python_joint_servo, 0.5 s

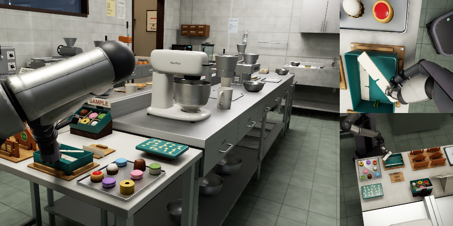R joints 129 53 31 133 47 44 84, 478 -147 76, 93 19 -32, -31 -8 -95, 0, tips 13 34 104, 19 44 106, 3 44 104, -10 42 102. Torso joints 790. Base. Camera -407 -485 441, 97 -2 -25, -1 -100 4
arm.servo_j([2.253, 0.924, 0.535, 2.320, 0.825, 0.775, 1.469])
arm.gripper.move(0.000)
arm.move_thumb(0.013, 0.034, 0.104)
arm.move_index(0.019, 0.044, 0.106)
arm.move_middle(0.003, 0.044, 0.104)
arm.move_ring(-0.010, 0.042, 0.102)
torso.move(0.790)
base.move(0.000, 0.000, 0.000)

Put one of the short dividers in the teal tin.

arm.servo_j([2.329, 0.874, 0.533, 1.916, 1.918, 0.742, -0.026])
arm.move_thumb(0.013, 0.048, 0.099)
arm.move_index(0.017, 0.033, 0.102)
arm.move_middle(0.004, 0.042, 0.103)
arm.move_ring(-0.010, 0.040, 0.101)
